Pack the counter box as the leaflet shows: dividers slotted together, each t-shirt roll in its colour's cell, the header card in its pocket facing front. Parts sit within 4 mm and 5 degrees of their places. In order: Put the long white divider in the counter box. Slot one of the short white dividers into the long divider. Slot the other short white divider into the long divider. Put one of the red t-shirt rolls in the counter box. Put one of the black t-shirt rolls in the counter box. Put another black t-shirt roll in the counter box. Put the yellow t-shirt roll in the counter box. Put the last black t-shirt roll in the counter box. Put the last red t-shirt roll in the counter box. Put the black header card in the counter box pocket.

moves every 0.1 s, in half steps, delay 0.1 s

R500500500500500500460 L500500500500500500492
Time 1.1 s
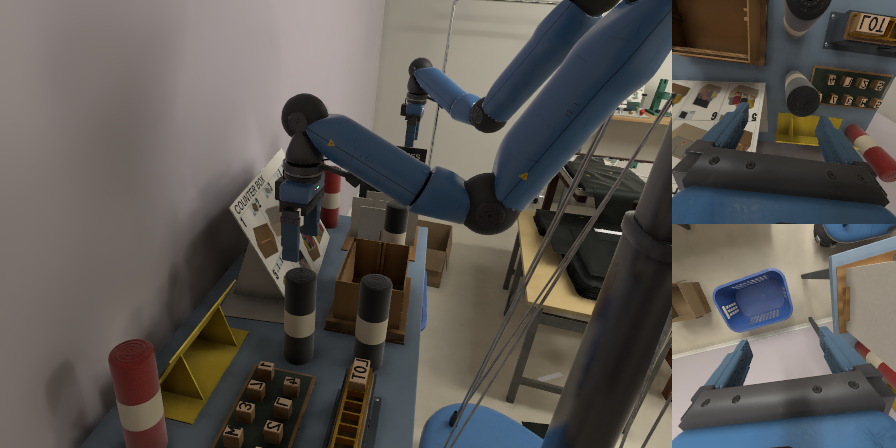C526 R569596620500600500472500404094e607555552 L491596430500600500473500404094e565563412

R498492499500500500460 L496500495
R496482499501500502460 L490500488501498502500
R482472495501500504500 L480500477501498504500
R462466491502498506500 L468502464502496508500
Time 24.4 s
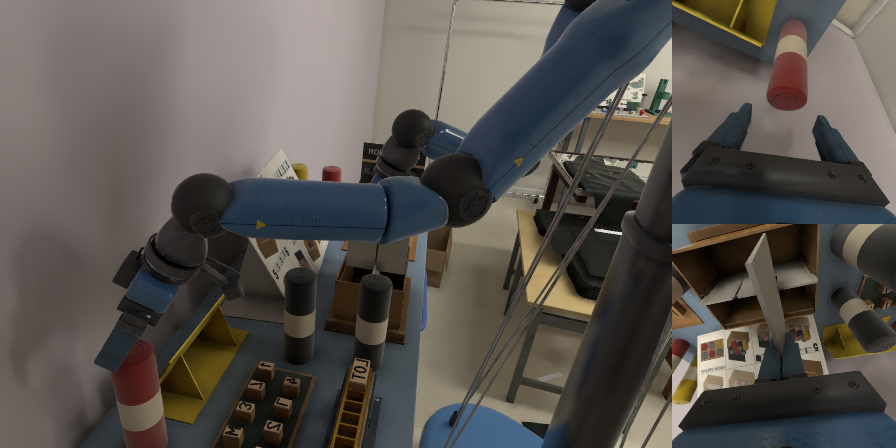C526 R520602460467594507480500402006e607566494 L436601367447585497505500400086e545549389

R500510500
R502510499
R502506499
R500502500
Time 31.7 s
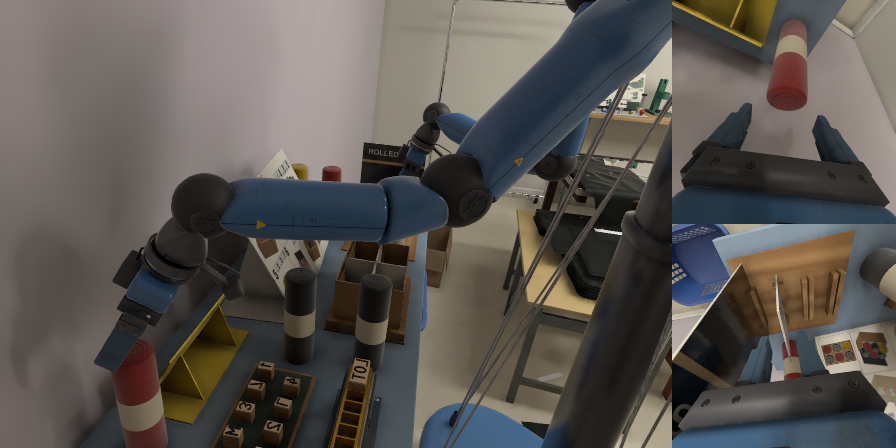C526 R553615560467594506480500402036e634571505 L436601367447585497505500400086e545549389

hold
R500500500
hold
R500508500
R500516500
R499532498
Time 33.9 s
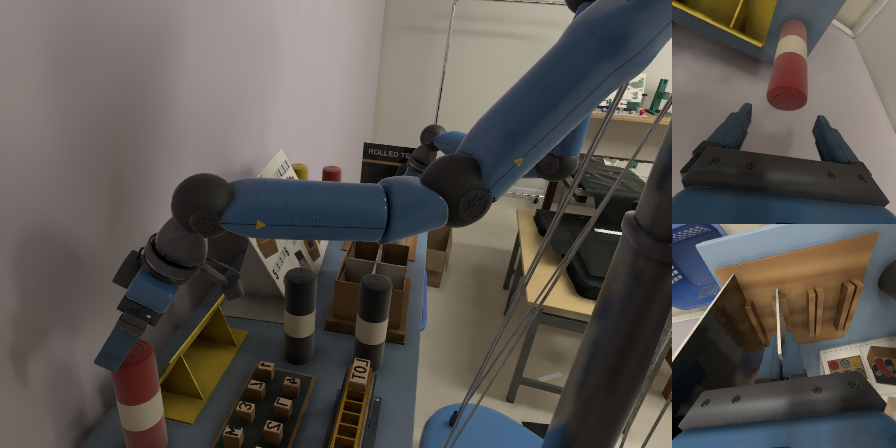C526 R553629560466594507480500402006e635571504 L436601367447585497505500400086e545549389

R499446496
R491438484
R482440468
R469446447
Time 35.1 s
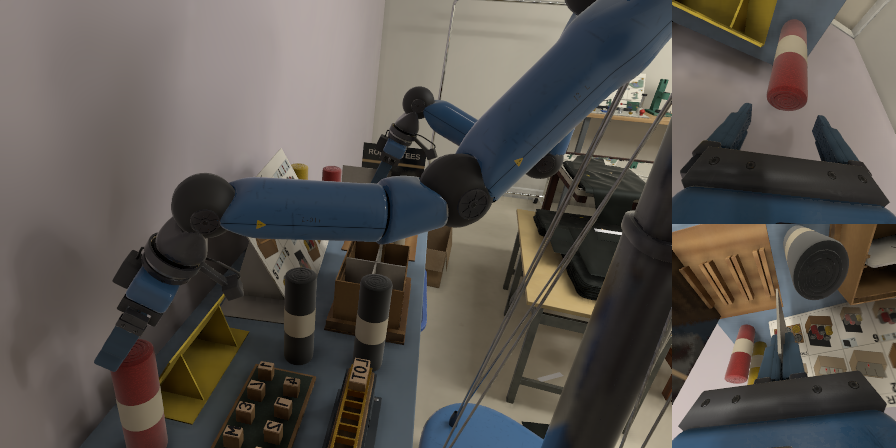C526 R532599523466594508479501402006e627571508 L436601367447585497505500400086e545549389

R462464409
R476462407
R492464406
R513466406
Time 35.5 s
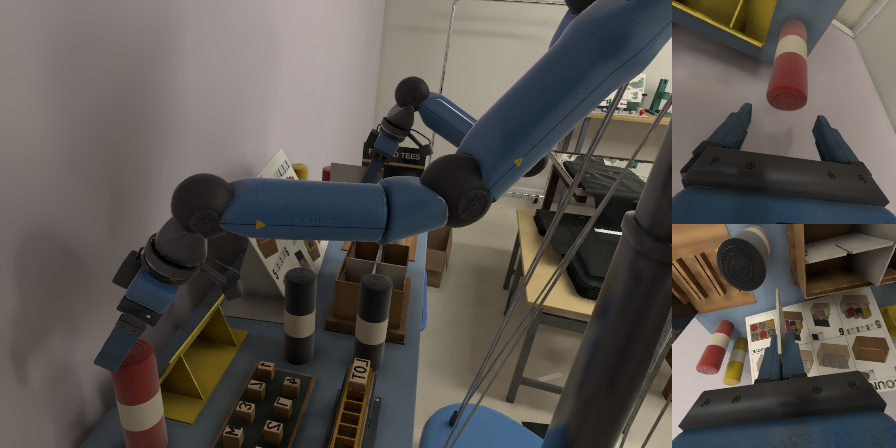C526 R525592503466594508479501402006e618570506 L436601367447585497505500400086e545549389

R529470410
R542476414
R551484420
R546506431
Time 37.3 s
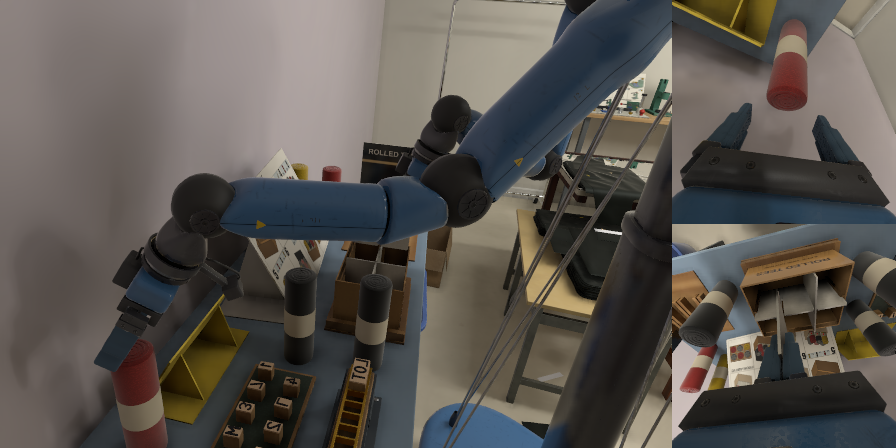C526 R540596472466594507479500402006e625570504 L436601367447585497505500400086e545549389

R502512499
R502512499
R500510500
R500510500
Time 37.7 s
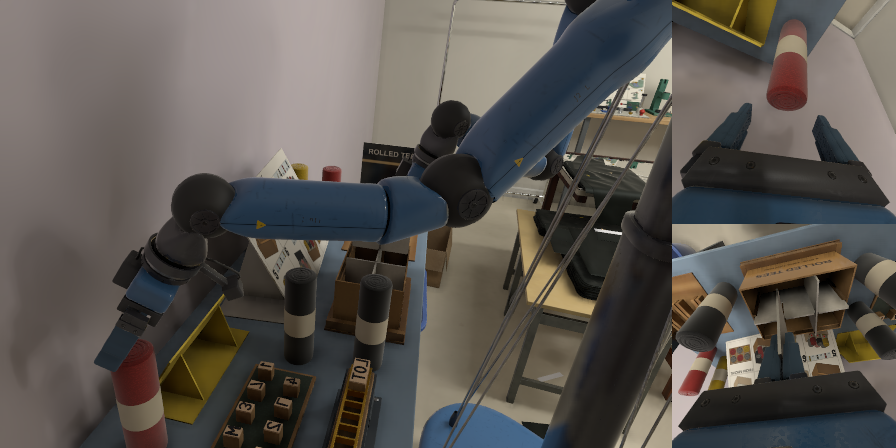C526 R540598472466594507479500402006e626570504 L436601367447585497505500400086e545549389

R502512499
R502512499
R500510500
R500510500
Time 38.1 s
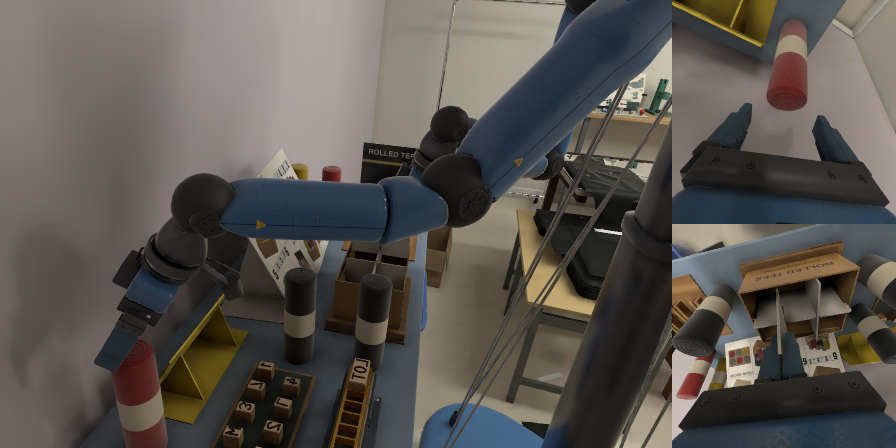C526 R540601472466594507479500402006e626570505 L436601367447585497505500400086e545549389

R502510499
R502510499
R500512500
R500510500
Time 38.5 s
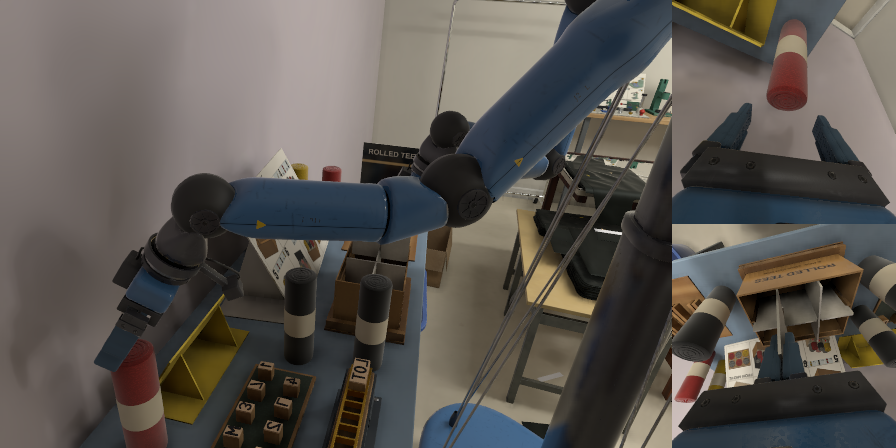C526 R540603472466594507479500402006e627570505 L436601367447585497505500400086e545549389

hold
hold
R500506500
R500514500
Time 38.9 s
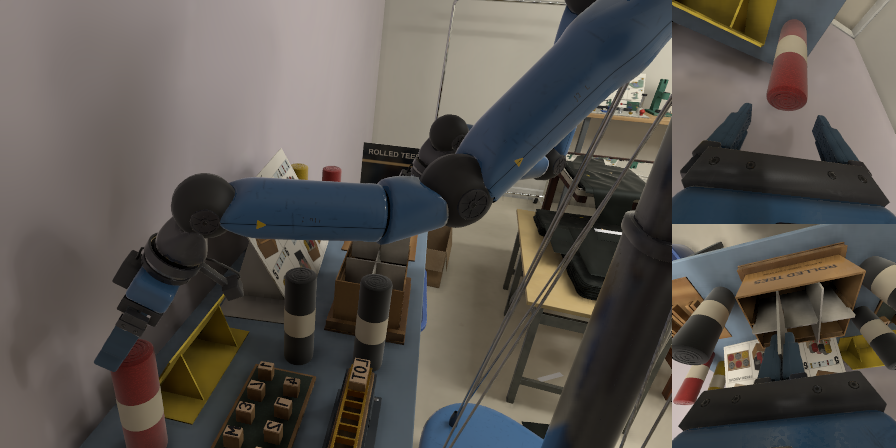C526 R540605472466594507479500402006e627571505 L436601367447585497505500400086e545549389

R500524500
R500534500
R500546500
R500554500
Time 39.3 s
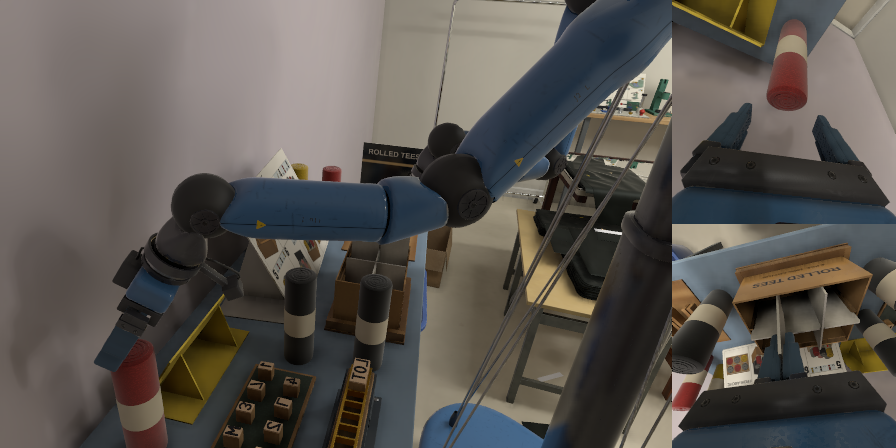C526 R540610472466594507479500402006e628571506 L436601367447585497505500400086e545549389

R500556500
R498554501
R499548502
R499540502
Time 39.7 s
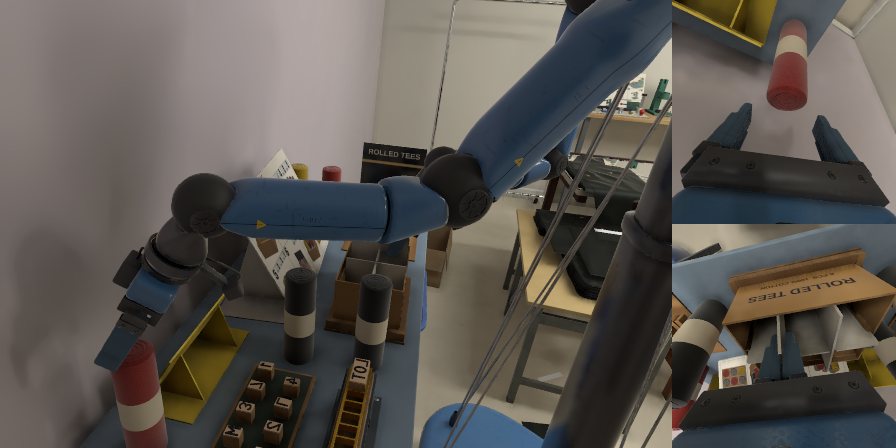C526 R540622472466594508479500402006e629571506 L436601367447585497505500400086e545549389

R500530500
R500520500
R500510500
hold
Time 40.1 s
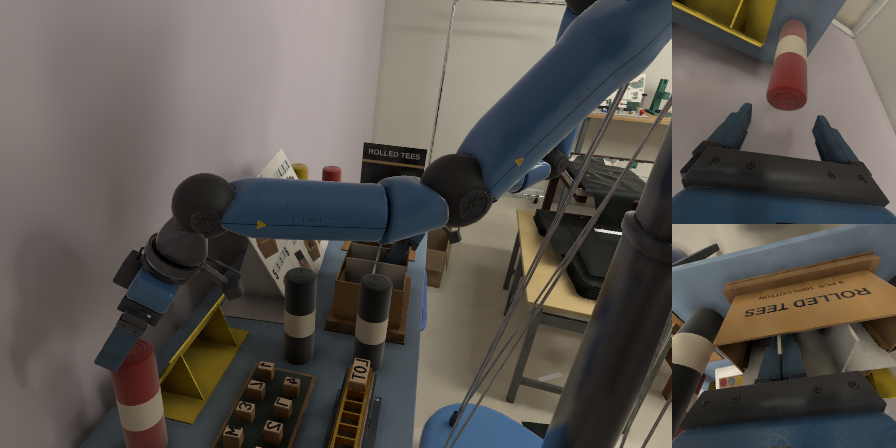C526 R540629472466594507479500402006e630571506 L436601367447585497505500400086e545549389

hold
R500502500499500498516
hold
hold
hold
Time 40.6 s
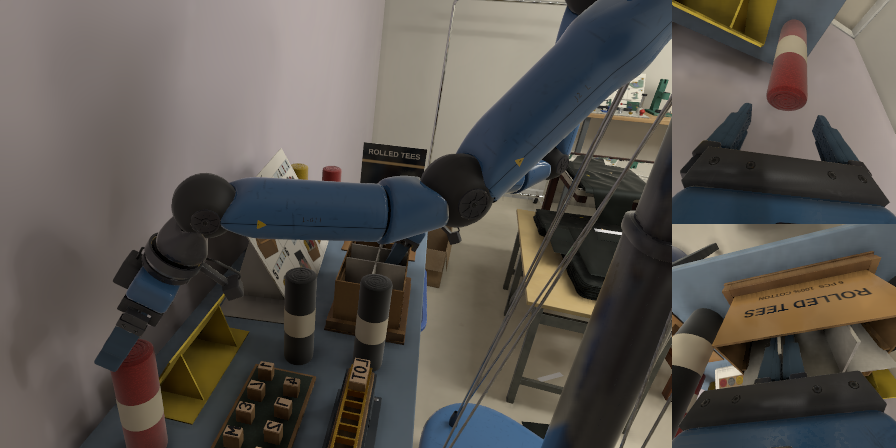C526 R540629472466594507479500402012e630571506 L436601367447585497505500400086e545549389

hold
hold
hold
R500492500
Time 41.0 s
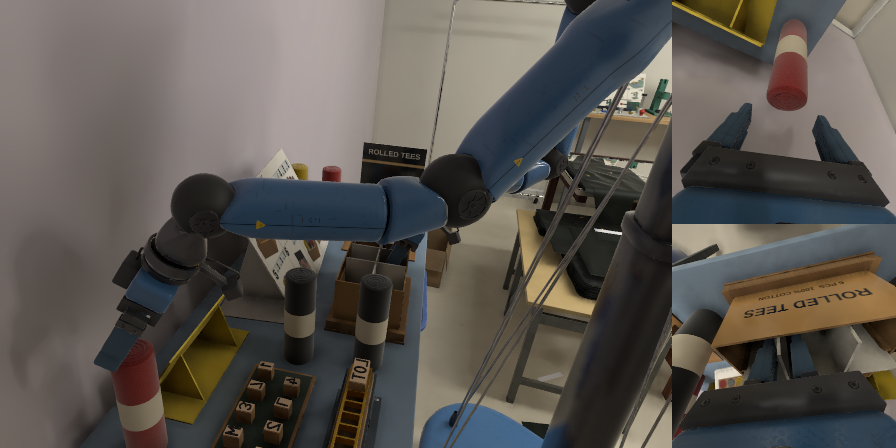C526 R540630472466594507479500402022e629571506 L436601367447585497505500400086e545549389

R500482500
R500466500
R500450500
R499438502
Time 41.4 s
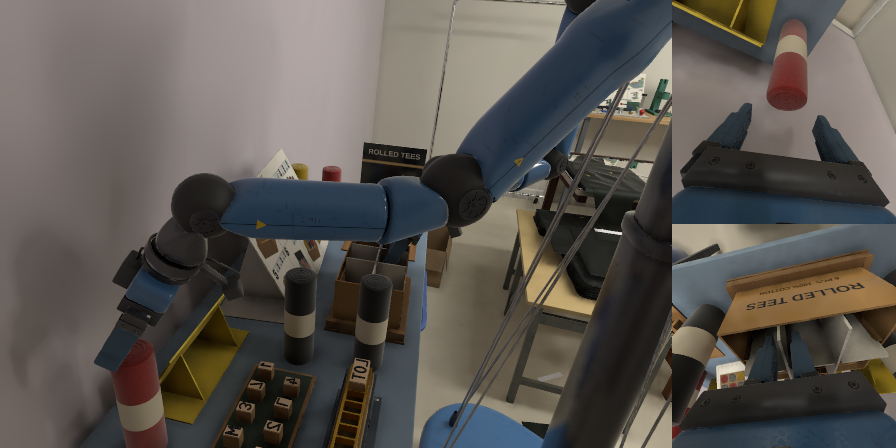C526 R540624472466594507479500402022e630571506 L436601367447585497505500400086e545549389

R497432509
R496438528500502500500
R492446549
R490452568501504502500
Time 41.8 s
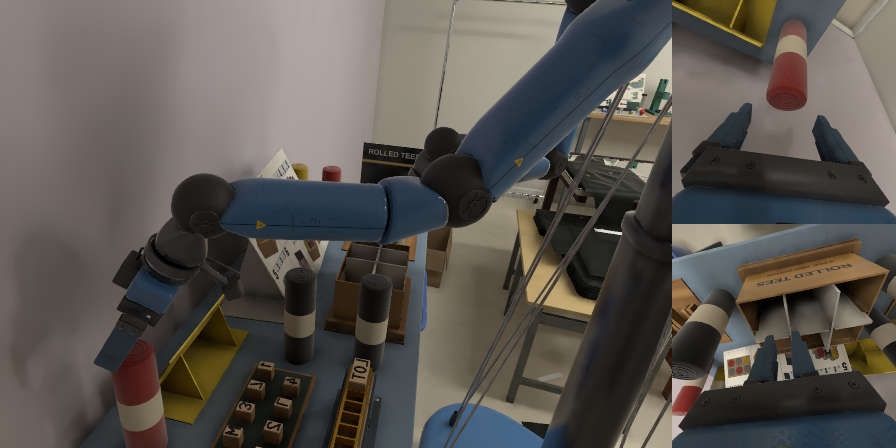C526 R539611476466594507479500402022e629571506 L436601367447585497505500400086e545549389

R488456583
R488462591502504501500
R487466594502506501500
R487468594501506502500
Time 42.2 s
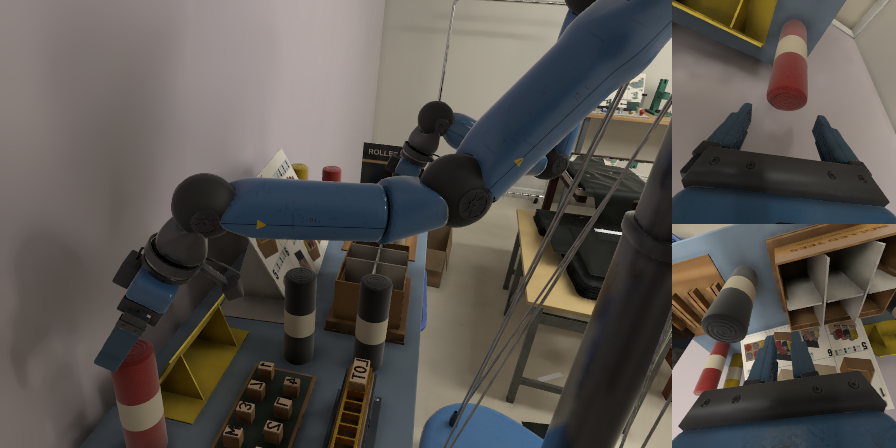C526 R536601495465593508476500403022e631571507 L436601367447585497505500400086e545549389

R487468594501504504500
R487466594503504503500
R486466592502506501500
R486468590502506501500
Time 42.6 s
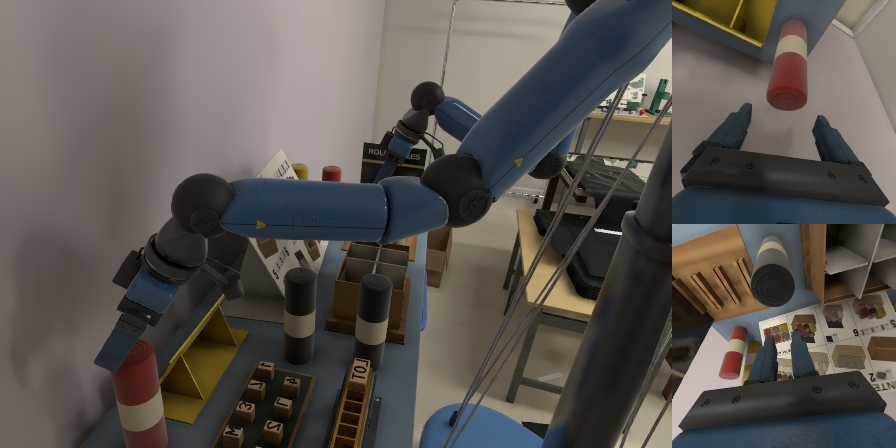C526 R533594515464593510473500404022e629571507 L436601367447585497505500400086e545549389

R489472587502504501500
R489474579501504502500
R490478570
R492482557502502501500
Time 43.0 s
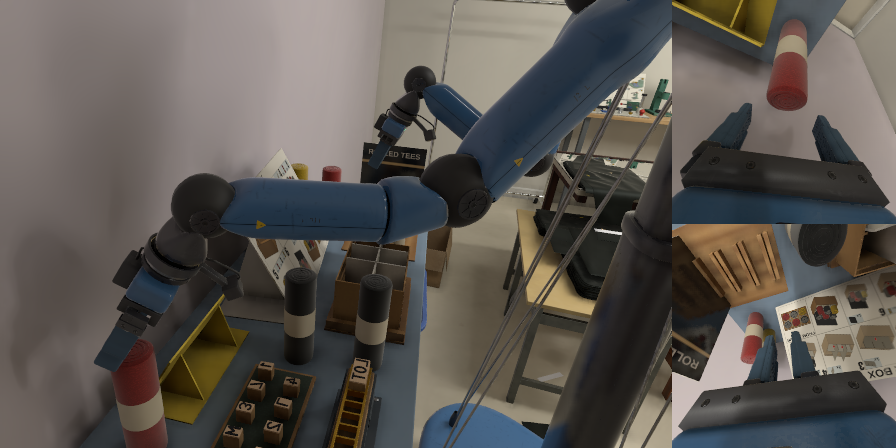C526 R531588533463592511470499405022e622570509 L436601367447585497505500400086e545549389

R496486543
R498490528
R497492518500502500500
R497496509
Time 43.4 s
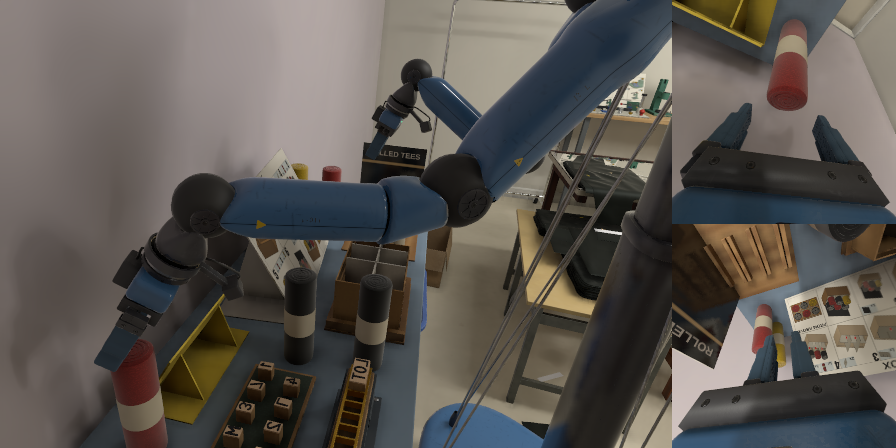C526 R530585542463592512469500405022e618570512 L436601367447585497505500400086e545549389

hold
hold
hold
L500506500
L500516500
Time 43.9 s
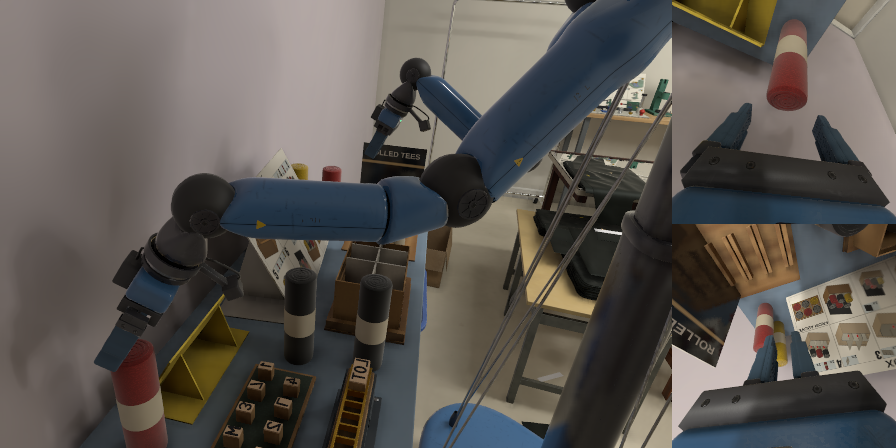C526 R529585543463592512469500405022e617569512 L436601367447585497505500400086e545549389

L500530500
L500542500
L500546500
L499540498
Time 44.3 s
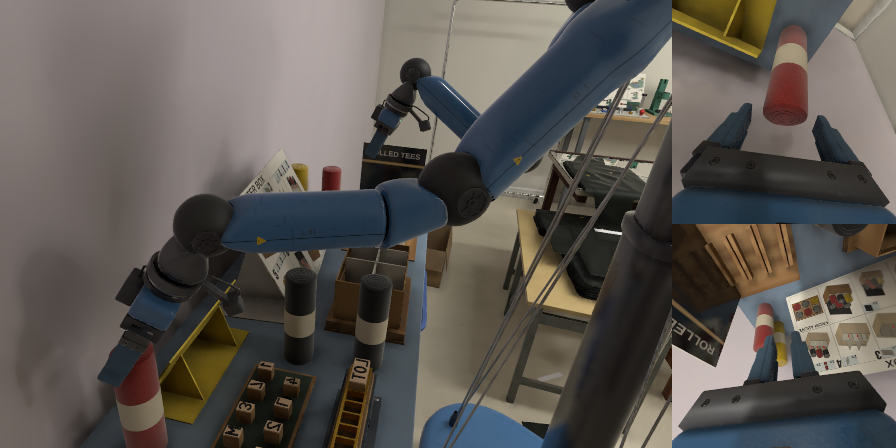C526 R529585543463592512469500405022e617569512 L436609367447585497505500400086e544549389

L499526498
L500516500500498500460
L501508502
hold
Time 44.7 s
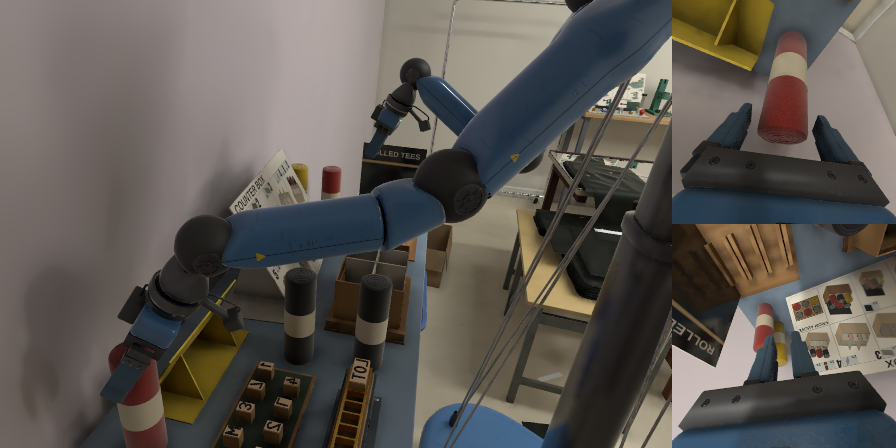C526 R529585543463592512469500405022e617569512 L436614367447585497506500400086e543547388

hold
hold
hold
L502500499
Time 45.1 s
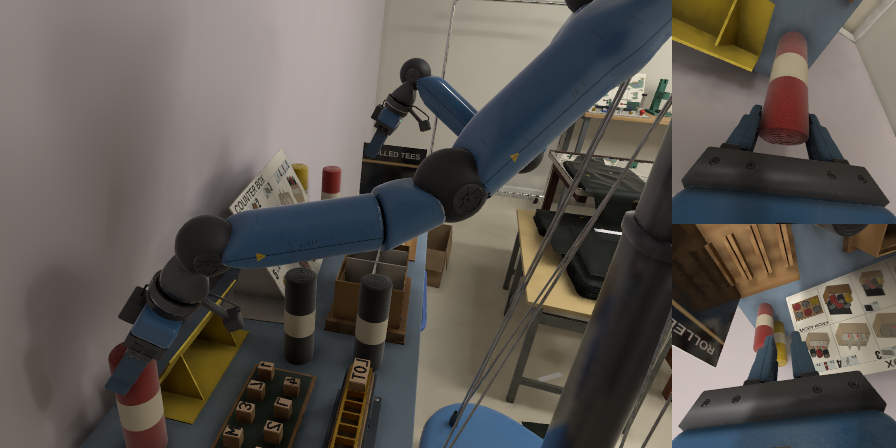C526 R529585543463592512469500405022e617569512 L436614367447585497506500400059e543547389

hold
hold
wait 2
L500490500500502500500
L500478500
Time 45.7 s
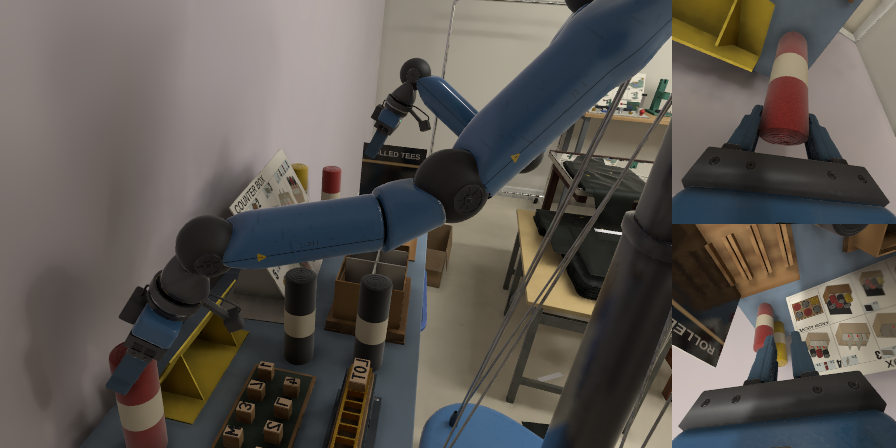C526 R529585543463592512469500405022e617569512 L436614367447585497506500400058e543548388

L498456501
L501440502500502500500
L501418502500504500500
L501404504500506500500
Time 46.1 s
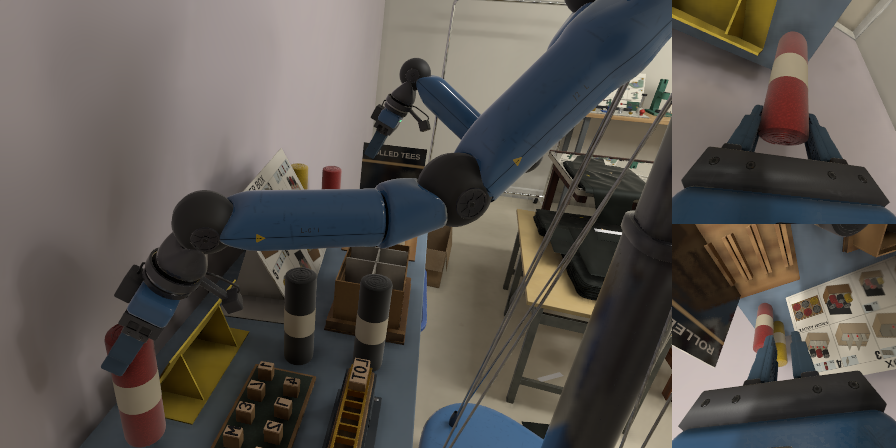C526 R529585542463592512469500405022e617569512 L436604367447585498504500400058e544549389

L501398510500508500500
L502398520500508500500
L504406539500508500500
L506420559500510500500
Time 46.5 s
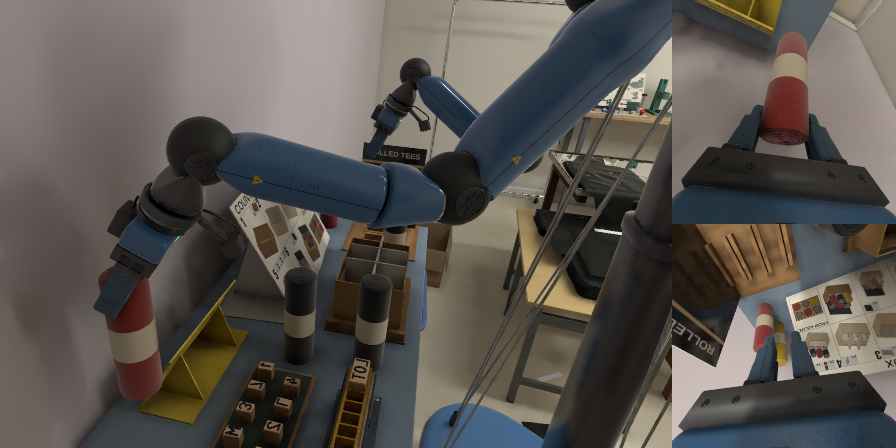C526 R529585542463592512469500405022e617569512 L437582371447585501499500400058e544548389

L511440582501510502500
L514460598501510502500
L518480605500510500500
L524492606500510500500
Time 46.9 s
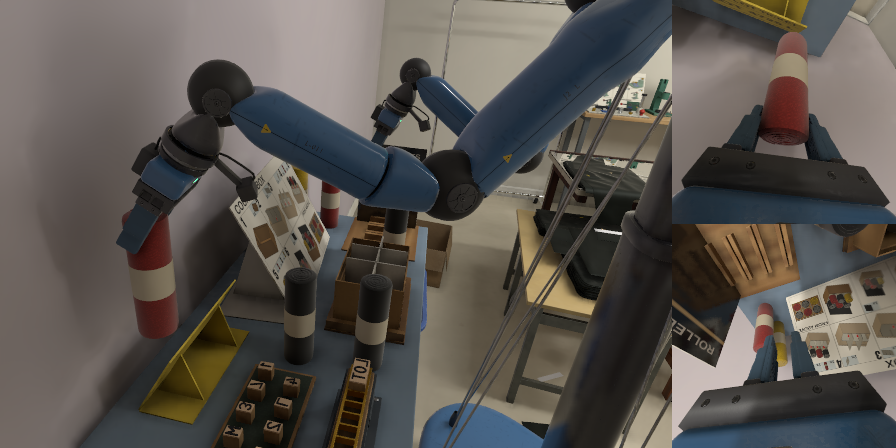C526 R529585543463592512469500405022e617569512 L439571389447585505491500400058e544550395

L531500601500512500500
L540502596502512499500
L550500589502512499500
L561502584500512500500
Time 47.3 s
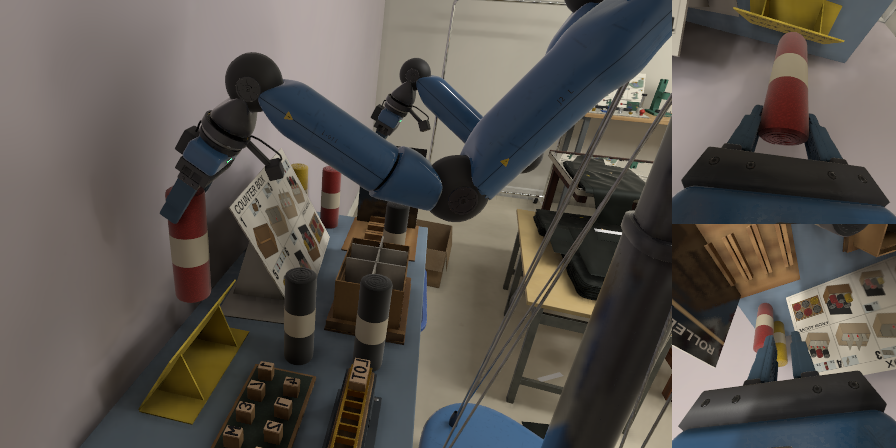C526 R529585543463592512469500405022e617569512 L447571411448585509483500401058e549554404

L570500577500512500500
L577500573500510500500
L582498569500510500500
L585498564500512500500
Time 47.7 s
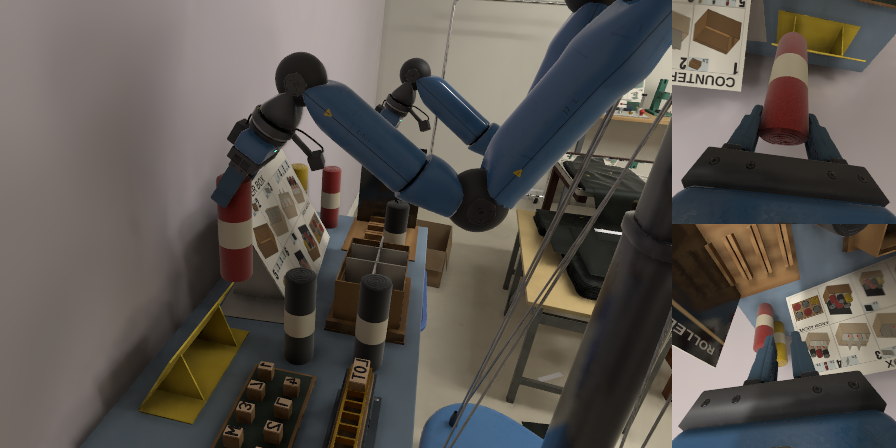C526 R529585543463592512469500405022e617569512 L462571428448585513475500403058e560560409

L588498561502512499500
L590498560502510499500
L592498560500510500500
L589498558499510498500
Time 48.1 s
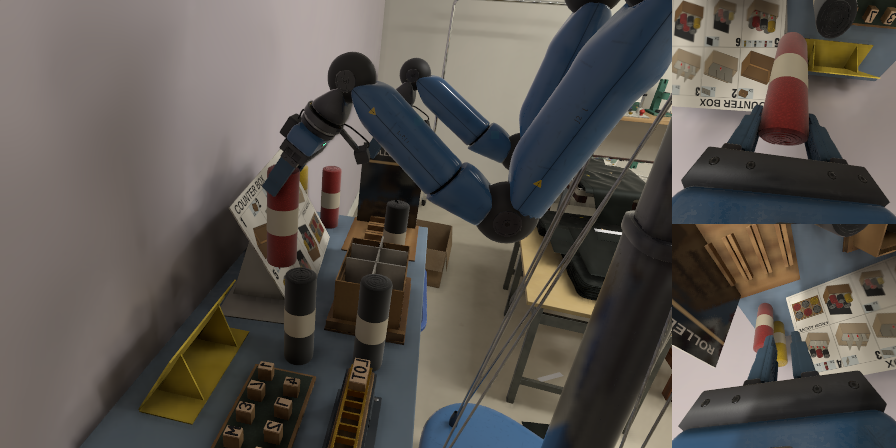C526 R529585543463592512469500405022e617569512 L482571441449584517468500405058e573566412

L588500561499510498500
L586502561500510500500
L586504561502510499500
L585504560502508499500
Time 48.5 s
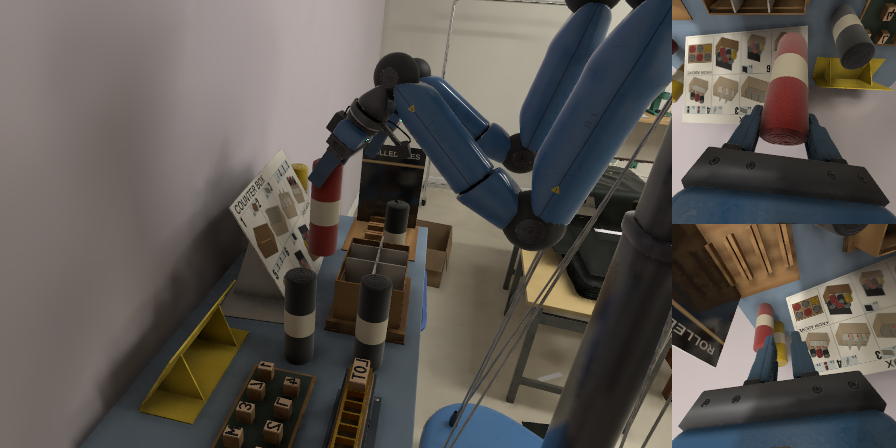C526 R529585543463592512469500405022e617569512 L501571455451585521461500408058e585569412

L577508554500508500500
L567512546500506500500
L552518534501504498500
L539522524502504499500
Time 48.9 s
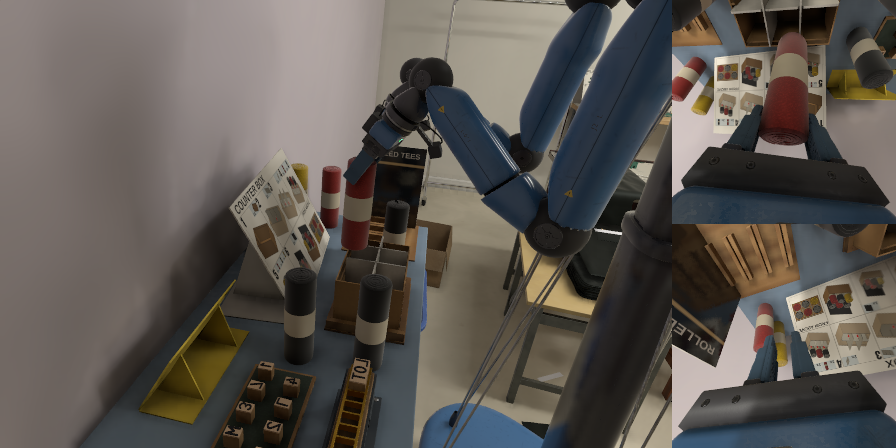C526 R529585543463592512469500405022e617569512 L517573466452585523456500410058e594570410

L523522514500504500500
L510518505
L502510501
hold
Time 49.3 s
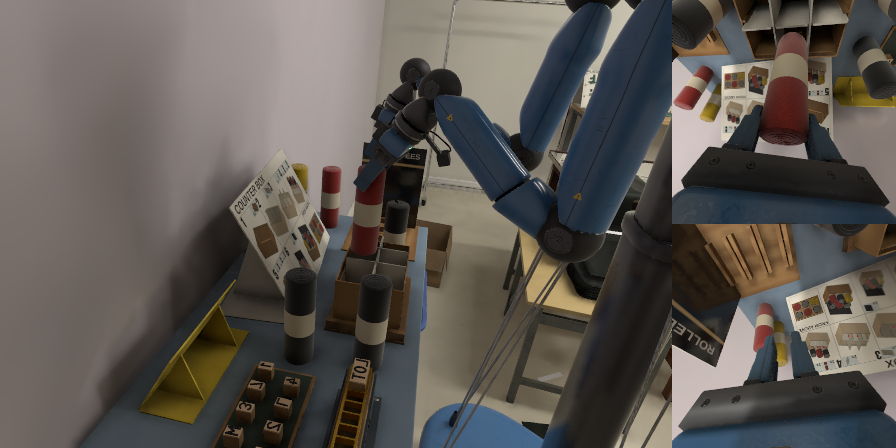C526 R529585543463592512469500405022e617569512 L521578468453585524455500411058e598570407

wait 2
L501500502
L499504502
L498508501
L499512498
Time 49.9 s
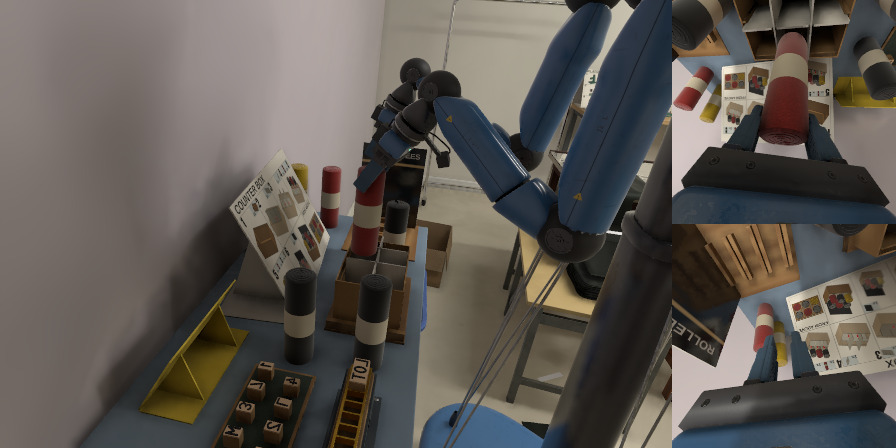C526 R529585543463592512469500405022e617569512 L521578469453585524455500411058e598570407

L502518499
L504524499
L504534499
L502544499
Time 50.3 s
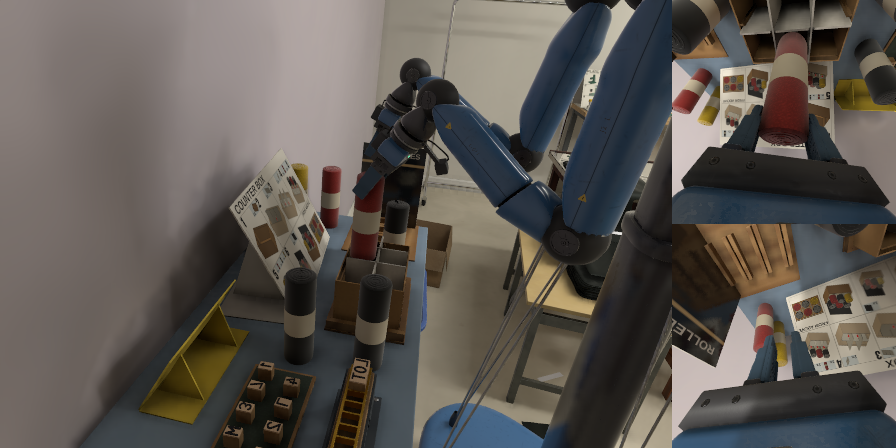C526 R529585543463592512469500405022e617569512 L521583469453585524455500411058e600571405

L500556500
L499566498
L499566498
L500562500
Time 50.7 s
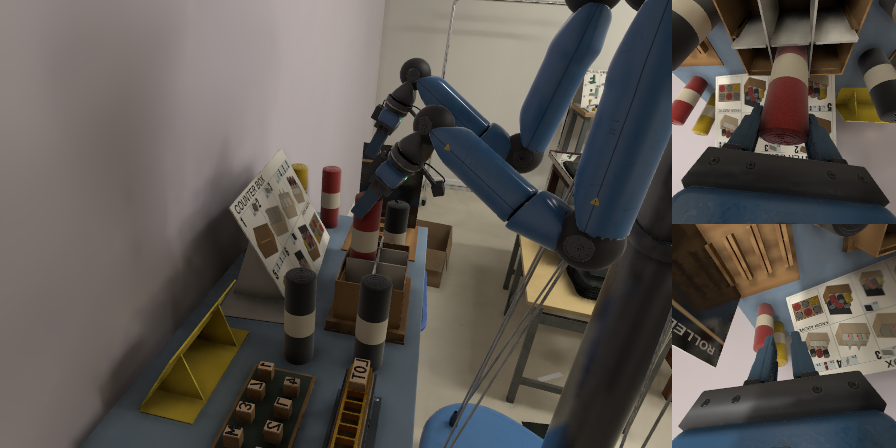C526 R529585543463592512469500405022e617569512 L521595469453585524455500411058e603571402

L500554500
L502544499
L502532499
L502522501
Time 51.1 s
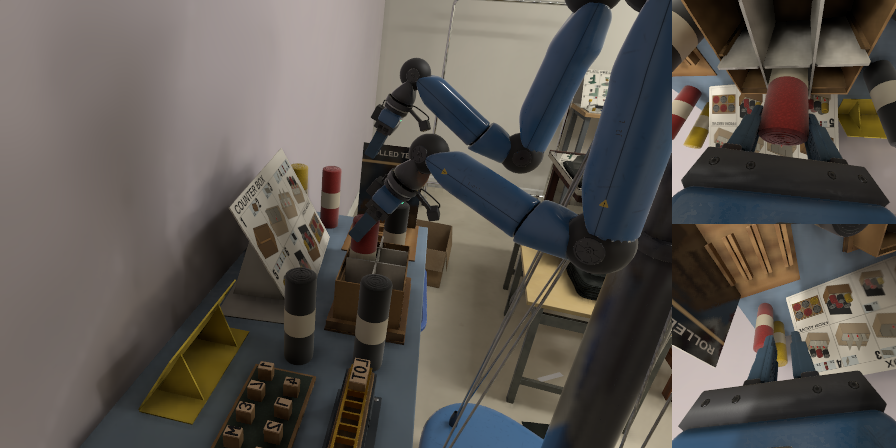C526 R529585543463592512469500405022e617569512 L521607468453585524455500411058e606570400

L502514501
L500508500
L500506500
L502504499
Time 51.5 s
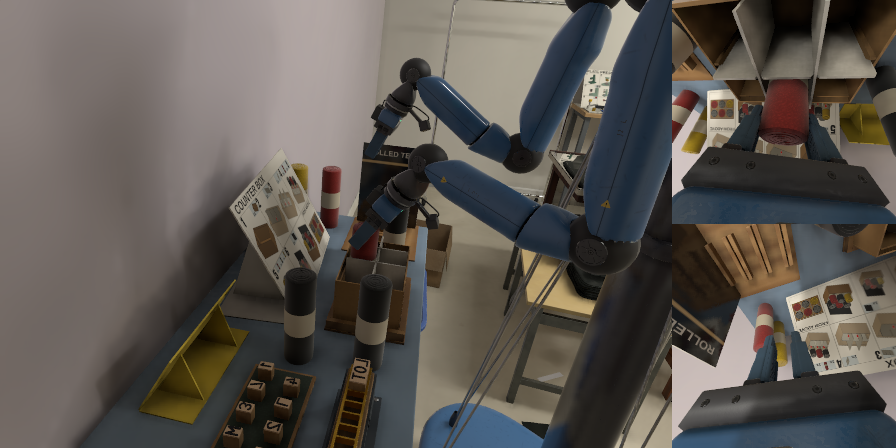C526 R529585543463592512469500405022e617569512 L521611469453585524455500411058e606570399

hold
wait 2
L500502500500500500515
L500502500500500500511
hold
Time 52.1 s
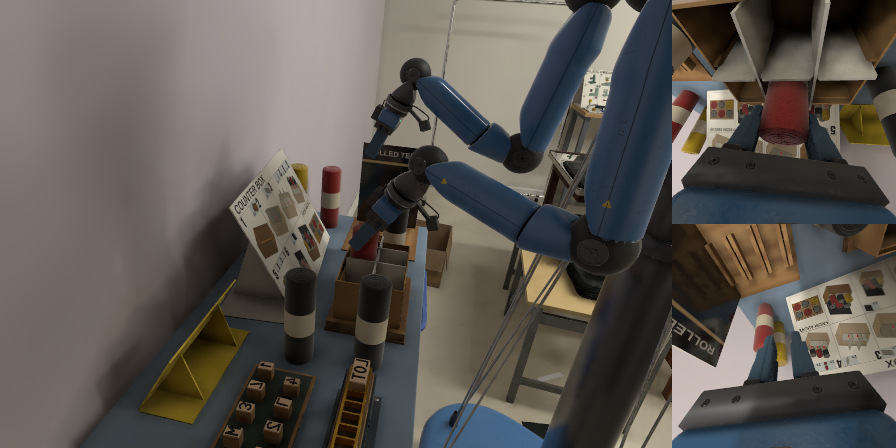C526 R529585543463592512469500405022e617569512 L521612469452585524455500411058e606570399

hold
hold
hold
L500494500
